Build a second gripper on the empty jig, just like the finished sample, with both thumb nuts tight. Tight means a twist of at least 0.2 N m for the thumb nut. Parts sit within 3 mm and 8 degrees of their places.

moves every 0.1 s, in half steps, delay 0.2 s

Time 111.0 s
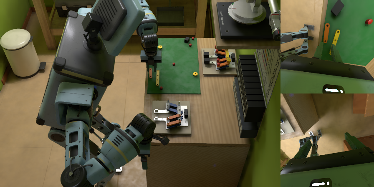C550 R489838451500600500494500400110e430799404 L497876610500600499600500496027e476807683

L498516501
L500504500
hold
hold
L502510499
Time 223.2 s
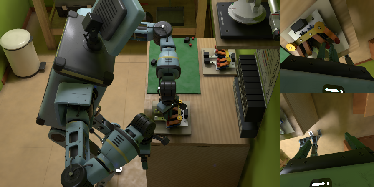C550 R489838450500600500494500400110e430799404 L516876527500600500426500433014e513805602

L500506500500500500514
L500506500502500499507
hold
hold
L500496500
L499474503
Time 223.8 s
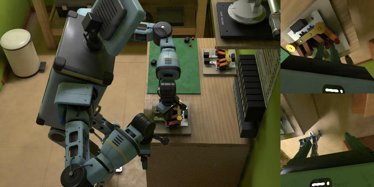C550 R489838450500600500494500400110e429799404 L516877527500600500426501433021e513805602

L504454514498498501500
L514456550498486501500
L527470591500476500504
L534486614500470500500
L537500621501468502500
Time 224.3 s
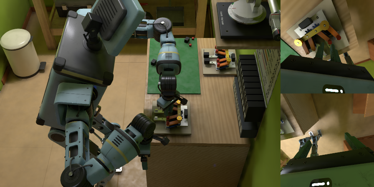C550 R489838450500600500494500400110e429799404 L517870532500600500429500430021e514801608

L537506621501468502500e482492609
L536504619500468500500
L537502621502468499500
L537502621503468501500
L536502619501468502500
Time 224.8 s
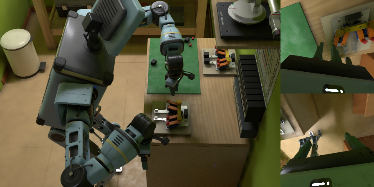C550 R489838450500600500494500400110e429799404 L527868564500600499452500412025e510798638

L535504620500468500500e454496582
L536502619500468500500
L536500619500468500500
L535504620502468499500
L535504620502468499500
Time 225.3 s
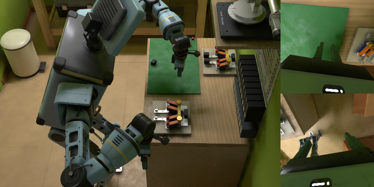C550 R489838450500600500494500400110e429799404 L537869597500600499481499402025e498798662

L535504622500468500500
L535502622500468500500e464498534
L537504621502468499500e470498527
L539502620502468499500e476502521
L537506621501468502500e482506514
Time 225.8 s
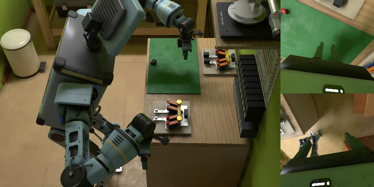C550 R489838450500600500494500400110e429798404 L546870630500600500511500401025e486799675

L538504617500470500500e492504506
L533516605502472499500e502510499
L526526589502476499500e508514494
L515538552502486499500e508516492
L508538518
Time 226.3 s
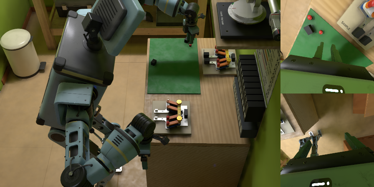C550 R489838450500600500494500400110e430799404 L555871659500600500537500407025e482801678

L501528502
L500510500500500500500
L499500498
hold
L500504500
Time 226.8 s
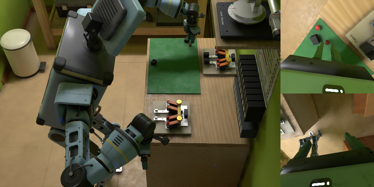C550 R489838450500600500494500400110e430799404 L558879669500600500545500411025e484804677

L500518500
L497534499
L497538499
L499534498
L499522498
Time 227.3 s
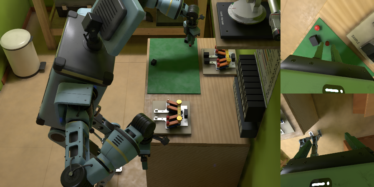C550 R489838450500600500494500400110e430799404 L557883669500600500545500411025e484806676

hold
hold
L500498500500500500475
hold
hold
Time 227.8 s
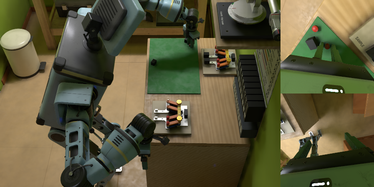C550 R489838450500600500494500400110e430799404 L557888668500600500545500411025e485808676

hold
hold
hold
L500474500
L497448493
L484440457500498500500
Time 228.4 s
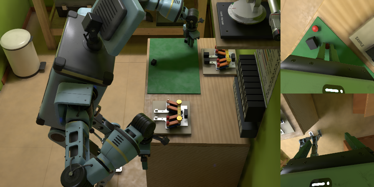C550 R489838450500600500494500400110e430799404 L557887668500600500545500411014e485808676

L473450418500494500500
L464466393500492500500e497478503
L462482383500492500500e507482495
L461490380498494501500
L457492381499494503500
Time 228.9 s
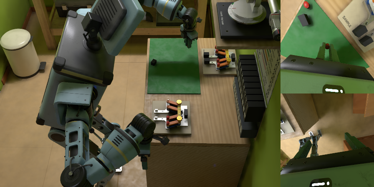C550 R489838450500600500494500400110e429798404 L551874650501600501549500413014e482802679

L458486379498492501500
L459488376500492500500
L459490376500492500500e543490458
L459490376498492501500e549488447
L460490378498494501500
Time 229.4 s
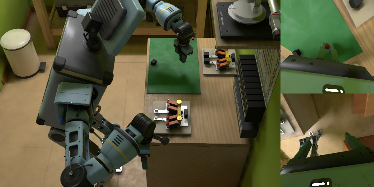C550 R489838450500600500494500400110e430798404 L540871617500600501555500416014e488800673

L459490376498494501500
L459490376501492502500
L460490378500492500500
L459488381500492500500e545492410
L459488381498492501500e540490403
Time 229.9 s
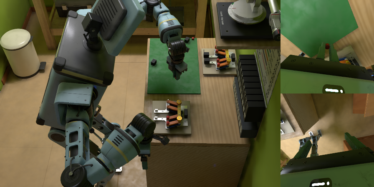C550 R489838450500600500494500400110e430799404 L529868583500600501561501420014e502798656

L461486380498494501500
L463492385500494500500
L471510408500494500500
L479530439
L490536470497498499500
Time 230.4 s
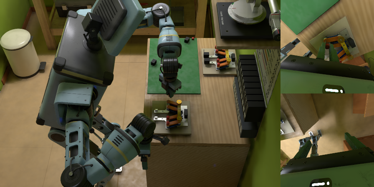C550 R489838450500600500494500400110e430799404 L519866551500600501566501425014e512797629

L496530491
L500516500
hold
hold
hold
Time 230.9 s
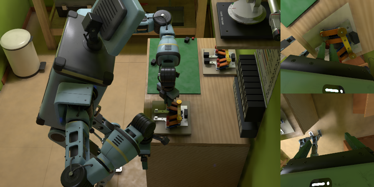C550 R489838450500600500494500400110e430799404 L517873545500600500567500426014e513802621

L501506502
L501512502
L500514500
L500514500
hold
hold
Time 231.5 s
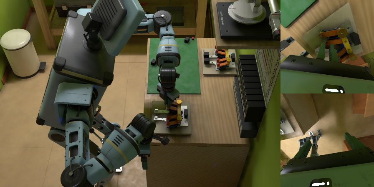C550 R489838450500600500494500400110e430799404 L517874546500600500567500426014e513803621

hold
L498512501
L498522501
L498518501
L498518501
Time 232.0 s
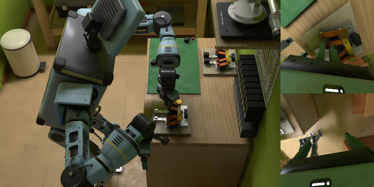C550 R489838450500600500494500400110e430799404 L517876546500600500567500426014e513804621

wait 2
L498512501
L498504501
L497498499
L499492498
L500490500
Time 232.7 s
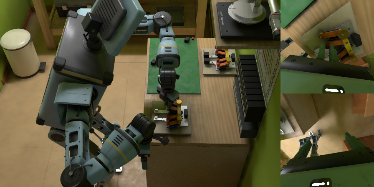C550 R489838450500600500494500400110e430799404 L517877546500600500567500426014e513804621

hold
hold
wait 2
L498494501
hold
hold
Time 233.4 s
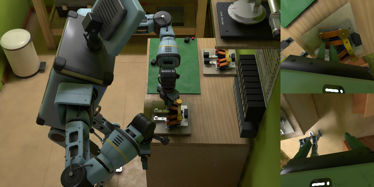C550 R489838450500600500494500400110e430799404 L517876546500600500567500426014e513804621

hold
L497502499
L498508501500500500514
L498508501500500500508
L500502500
hold
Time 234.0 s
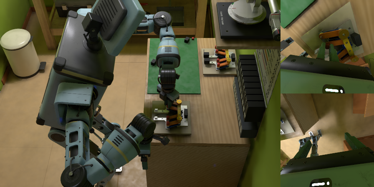C550 R489838450500600500494500400110e430799404 L517876546500600500567500426017e513804621

L500496500
L502476504e500480506
L506456515e499468518
L517458551e494472552
L530474589500500500504e484480587
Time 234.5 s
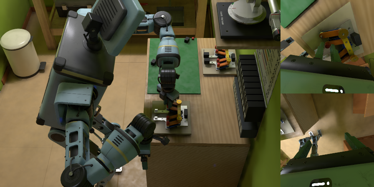C550 R489838450500600500494500400110e430799404 L517875546500600500567500426022e513803621

L537490610e476490599
L541498615e469494602
L539506616e464500595
L539504616e459500589
L539502616e456498581
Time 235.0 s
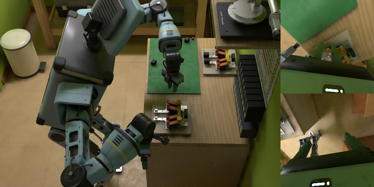C550 R489838451500600500494500400110e429799404 L525868569500600500567500426026e508798643

L540502618
L540500618
L539502616
L539504616
L539502616e457498544
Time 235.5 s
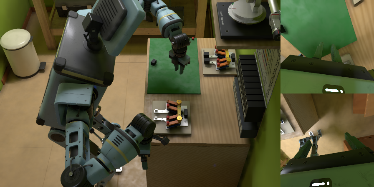C550 R489838450500600500494500400110e430799404 L535869598500600500567500426026e495798665

L540502618e464496534
L542504617
L542504617
L540502618
L538504617
